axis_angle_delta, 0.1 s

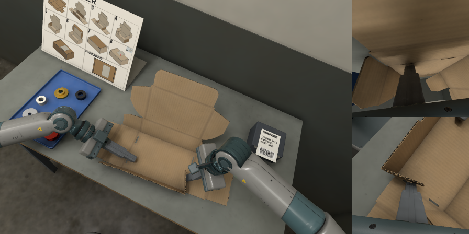R 498 -269 41, -2 23 -97, 93 37 6, 0. L 522 -55 19, -9 -86 -50, 99 -11 0, 0. Camera 266 -156 806, 51 -2 -86, 20 -97 14

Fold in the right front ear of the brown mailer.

right position: 0.0 -3.5 0.1; rotation: -0.41 -0.23 0.88 8.4
left position: -0.2 0.1 -1.8; rotation: 0.98 0.19 -0.06 2.5; gripper: 0.0
